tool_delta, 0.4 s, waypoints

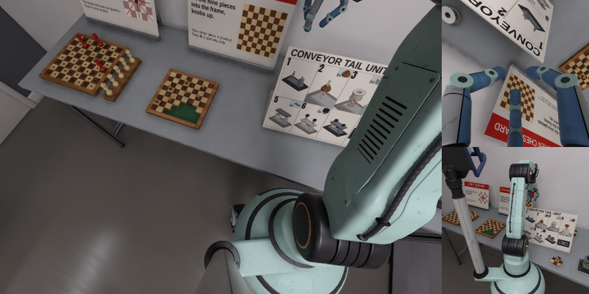R 261 369 524, 0 100 0, -99 0 15, 37, tips 0 -26 146, 23 13 147, -23 13 146. Base. Head -5 69. Camera 695, 0 93 36, 100 0 0

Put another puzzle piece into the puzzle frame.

R471355506501500494499t500500500i500500500m500500500 B500500500
